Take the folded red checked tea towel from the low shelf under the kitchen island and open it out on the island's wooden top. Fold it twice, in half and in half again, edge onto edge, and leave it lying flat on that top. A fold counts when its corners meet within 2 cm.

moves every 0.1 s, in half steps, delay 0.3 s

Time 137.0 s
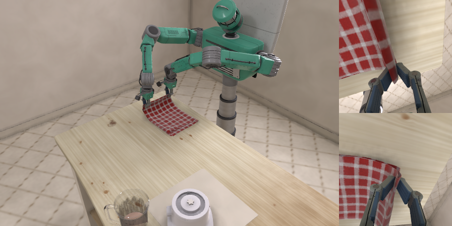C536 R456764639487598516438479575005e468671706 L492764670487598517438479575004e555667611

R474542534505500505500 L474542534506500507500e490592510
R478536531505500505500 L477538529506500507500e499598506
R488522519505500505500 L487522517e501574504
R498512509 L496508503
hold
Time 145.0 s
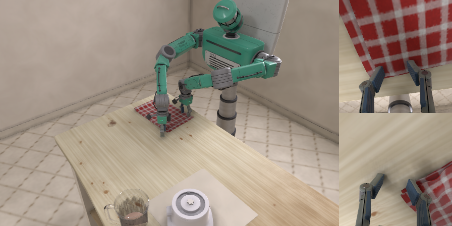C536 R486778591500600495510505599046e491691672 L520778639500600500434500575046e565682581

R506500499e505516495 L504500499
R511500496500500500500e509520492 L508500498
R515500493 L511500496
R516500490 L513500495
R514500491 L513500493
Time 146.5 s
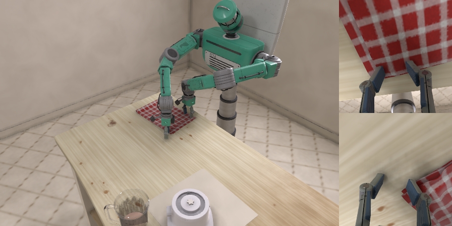C536 R492779587499600496510504599047e496694668 L525778637500600500434500575045e568681578

R503490505472500504500
R503492505476500501500
hold
R502498502
hold
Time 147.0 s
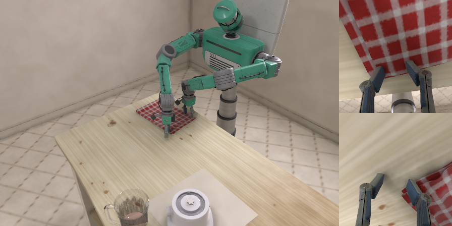C536 R492778587498599485509515598046e492689672 L525778637500600500434500575045e568681578

hold
R506498499 L506500499
R511498496 L510500498
R515498493 L511500496
R515498493 L512500498
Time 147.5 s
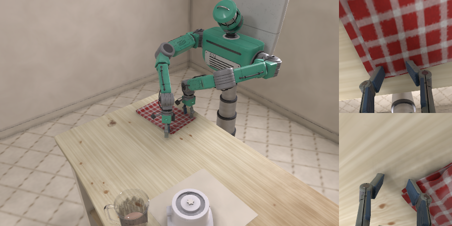C536 R492777587498598483510518598046e490688673 L525778637500600500434500575046e568681578

L510500498
hold
R502498502
hold
L502494500
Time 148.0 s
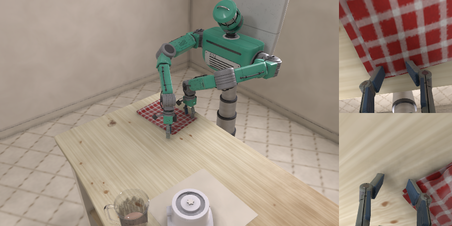C536 R494777585498598483510517598046e491688672 L527778636500600500434500575045e569680577

R502490498 L503470495
R501484494 L503448487e517474484
R499484494500506500500 L501450473497500505500e522474479
R496492499502512500500 L498472453491498508500
R491498504504522501500 L496488429484494513500
R489498506506530499500e509516492 L492492412477492519500
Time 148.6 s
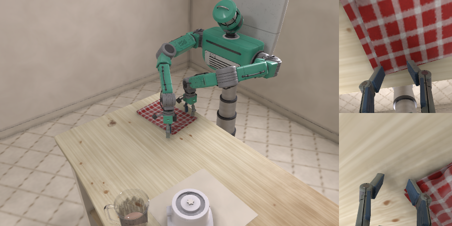C536 R494776584498598483510518598046e492687672 L527772634500600500434500575046e570677576

R489496506508536498500 L487492400472490524500e528474480
R491498508507538496500 L483494399470490525500e525480483
R493498508508536498500 L481496408472490522500e516490489
R496498509507532496500 L478498423474492522500e507494494
R500498508505528497500 L475518438477492517500e492516502
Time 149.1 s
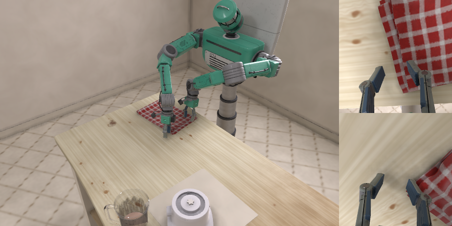C536 R492776585496599488533512593046e493689670 L524770613485597482429502571046e577669570

R502500508504524497500 L476534452480494514500
R503500505502514500500 L483528475488496509500
hold
R501496506 L501498504
hold
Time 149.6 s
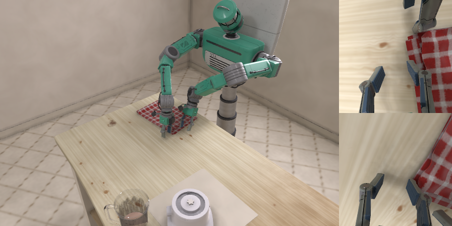C536 R491776586497600494556506582046e496690668 L518774595472588463424503565046e578670569

hold
hold
L501498504
hold
L501498504
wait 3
R501498504 L497502507
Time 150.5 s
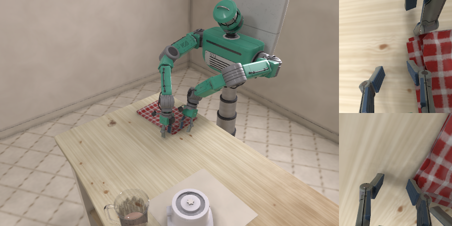C536 R491777586496600495557506582046e496690668 L518775595471588462424503565046e577671570

R501500504 L494506509
R499502504 L494508509
R499502504 L497508505
R501504504 L499508504
R503504505 L501508504
L501504504
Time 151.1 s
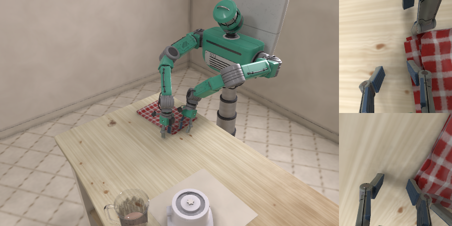C536 R491777586496600495557506582046e496691668 L517777596471588462424504565046e576673571

R501498504
hold
hold
R504498501
R506498499
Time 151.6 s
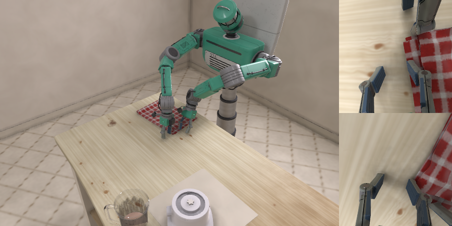C536 R491778586496600495557507582046e497691668 L517778596471588462424503565046e575674571

R509498496
R511496496
hold
hold
hold
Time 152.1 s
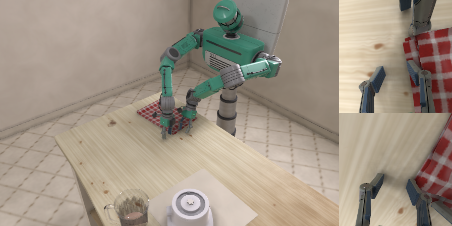C536 R492778585496600495557506582046e498692667 L517778596471588462424503565046e575674571

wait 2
R500498502
R502498502
R506498499
R509498494
R511498494
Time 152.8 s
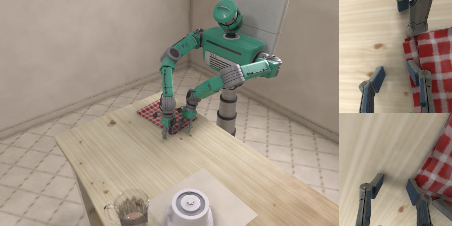C536 R493778585496600495557507582046e498692667 L517778596471588462424503565046e575674571

R509498494
R505496497
hold
R501496504
hold
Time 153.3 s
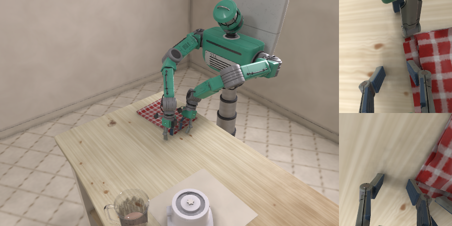C536 R494779583496600495557506582046e501693665 L517778596471588462424503565046e575674571

hold
R499492504
R497486507
R494486509
R492490512
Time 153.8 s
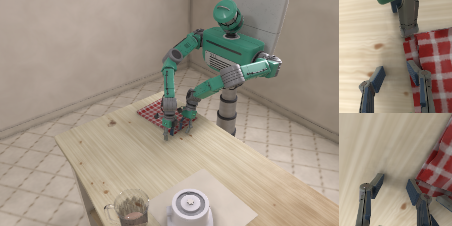C536 R495779582496600495557506582046e501694665 L517778596471588462424503565046e575674571

R490494519
R486498523
R490504520
R498506511
R501506504
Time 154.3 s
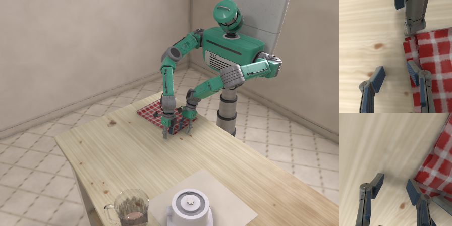C536 R493777584496600495557507582046e499691667 L517778596471588462424503565046e575674571

R500504502
R501502504
hold
hold
hold
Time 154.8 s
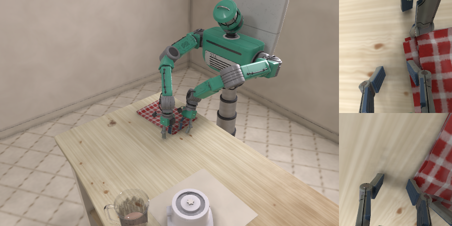C536 R492778586496600495557507582046e497691668 L517778596471588462424503565046e575674571

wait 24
R500500502
R502500502
R506500499
R509498496
R511498494
R511498494
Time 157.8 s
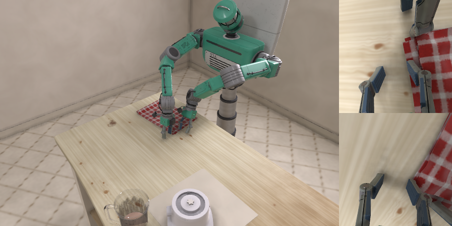C536 R492778586496600495557506582046e497691668 L517778596471588462424503565046e575674571

hold
R502498502
hold
hold
R501472504 L505482503
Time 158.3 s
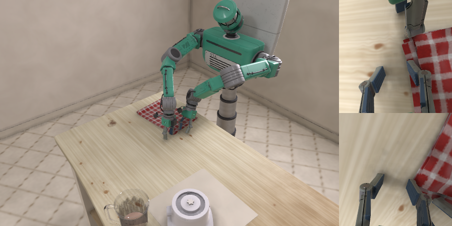C536 R494778584496600495557506582046e499692666 L517778596471588462424503565046e575674571

R501450504 L507462505
R501446504e493476506 L508456507
R503462505e495494503 L508466511
R501476506500498500500e496502501 L509478514502500498500
R500484508500494500500e496498503 L508486519504500497500
R502488510500492498500 L511490524505500495500
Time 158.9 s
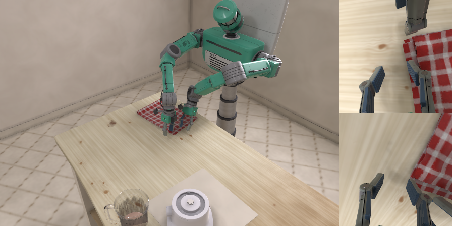C536 R494771584496600495557507582046e498687667 L518772597471588462424503565046e577669571

R503488514502488498497 L510490531507500494497
R504488518502486500500 L510490539511500492500e500504498
R504490518502482500500 L511490543512502491496
R504492520502480500500 L514492548514502489500
R504492522502478500500 L513492552516502489500
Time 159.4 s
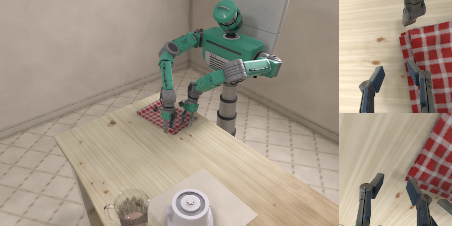C536 R494768586497600495551505586046e496684669 L520769602474590466424503565046e577667571

R503492526502474500500 L512494559518500486500
R506494527504470497496 L513496565519500484495e490520502
R506494529504468497500 L515496570521500483500
R506494529504468499500 L515496574523502483500
R507494531504466499500 L516496578525502483500
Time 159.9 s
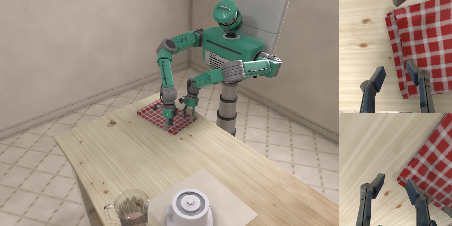C536 R495766591498600496533504594040e493681672 L523768615484596479425502566039e576667572

R507496531504466499500e484504513 L518498576525500481497e485536505
R504498522502476500500 L511496551516500489500
hold
L503496504502500500500
hold
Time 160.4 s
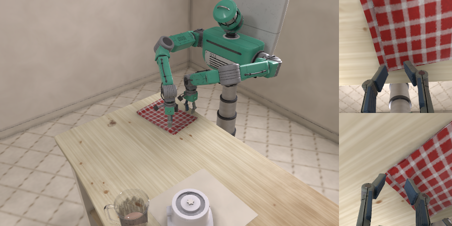C536 R497766597500600499504501600039e488678676 L527767633499600499426500567034e573673574

hold
R502496502
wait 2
R502496502
L500498502
hold
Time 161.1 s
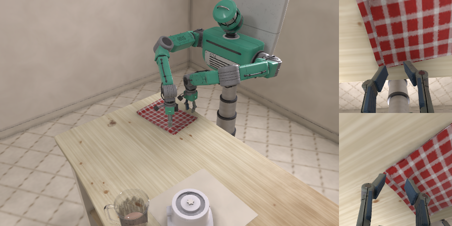C536 R497766598500600500502500600039e488678676 L528767634500600501426500567034e572674574

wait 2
R498504498500468500497 L500502502
R491510498502438502500 L500508502
R489514496502428502500e502536491 L501512504
R491512496502432502500e502538491 L501512504
R491514498502438502500 L501512504
R493514497502446502500 L502512502
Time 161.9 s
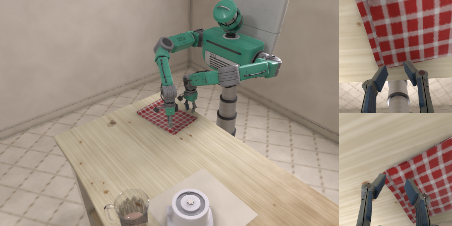C536 R496767597500600500481500598037e488680675 L528768634500600501426500567034e572675574

R494514499500454502500 L502510502
R496514499500464502497 L503512504
R498514500500476502500 L501512504
R500516502500484500500 L501514504
R500516502 L500514502
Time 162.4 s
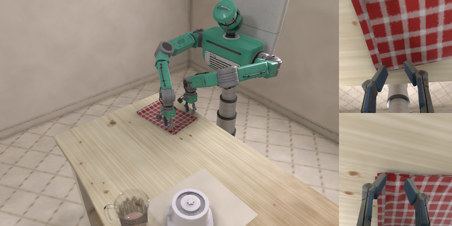C536 R493771596498600502435498576036e489686674 L528772634500600501426500567034e571677575

R500518502 L502516502
R502518502 L500516502e498520498
R503518504 L500516502e498520498
R501510504 Le500514498
L502502502
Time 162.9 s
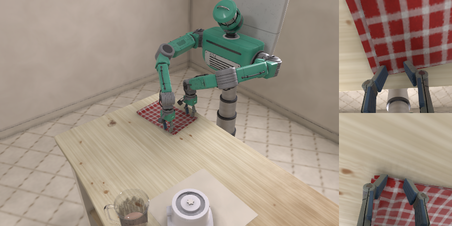C536 R493776595498600502425497566033e490689673 L527776635500600501426500567034e570679576

hold
hold
R500494502498500498500
R501486506497500496500
R506484517497500496500
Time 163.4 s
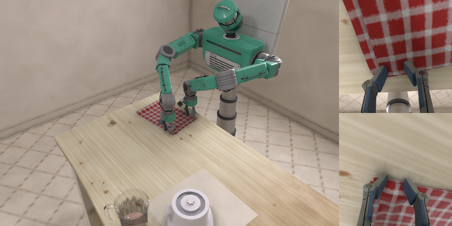C536 R493778595498600501425497566033e490691673 L528778635500600500426500567034e570681576

R510488529e478490521
R507496523
R502502512
R500506502
R500508502
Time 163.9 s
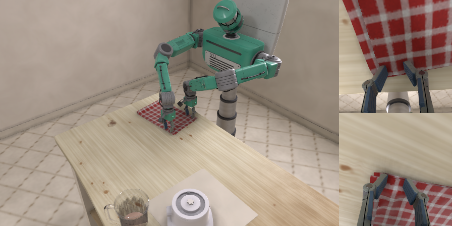C536 R494777598500600500425500566033e486688676 L528778635500600500426500567034e570681576

R502504502
hold
R500500502
hold
R500500502500500500493 L500502502500500500492
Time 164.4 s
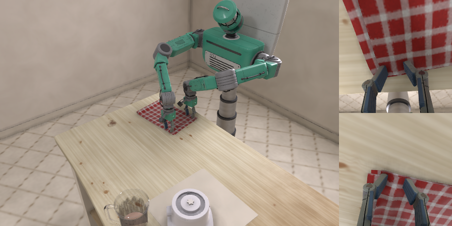C536 R494778599500600500425500566033e486689677 L528778635500600500426500567034e570681576

L500502502500502500500
R500500502500502500490 L500502502500502500490
R499500504500502500490 L498502502
R497500507500502500490 L497502505
R496500509 L495502507500502502490
R493500508500502500493 L494502509500502502490
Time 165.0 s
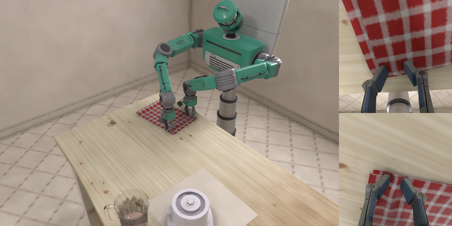C536 R494778599500600500426500567023e486689677 L527778635501600500426501567032e569681576

R493500508500502500493 L494502509502502500492
R493502508500502500495 L494502509502502500492
R494500509 L496502509
R494500509 L496502509500502500500
hold
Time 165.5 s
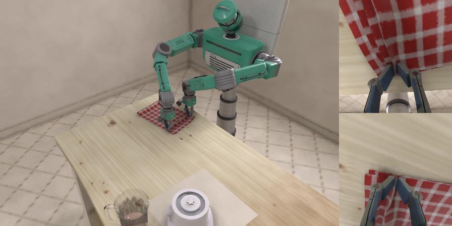C536 R493778600500600500427500568003e485689678 L526778636500600500427500568008e569681577

hold
hold
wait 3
R501496504 L503492504
R501490504 L503482504
R500484502 L503476504
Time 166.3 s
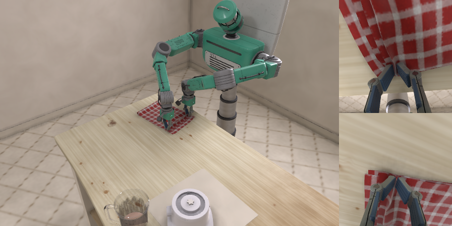C536 R492778601500600500427500568003e484688678 L525778637500600500428500569007e568682578

R502482502 L504474501500500500495
L504480501
L502490502
hold
R500496502
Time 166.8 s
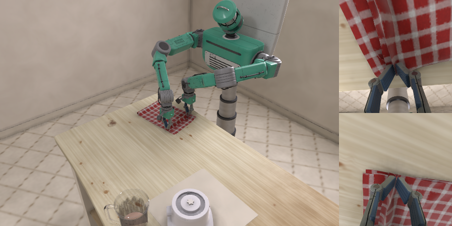C536 R492776601500600500427500568003e484687679 L525774637500600500428500569005e568679578

hold
hold
hold
hold
hold
hold
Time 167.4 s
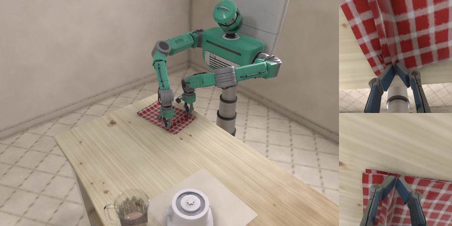C536 R492776601500600500427500568003e484686679 L525774637500600500428500569003e569678578

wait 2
R510498500 L508500500
R518500496 L512502500
R521500494 L516504499e504510491
R521498494e508514490 L514504499e504512491
R521498494 L514506499
R520502496 L512506500
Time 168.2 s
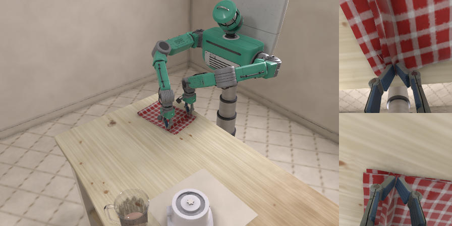C536 R493776601500600500427500568003e485686678 L526774637500600500428500569003e569678577

R514498497 L510502500
hold
hold
hold
hold
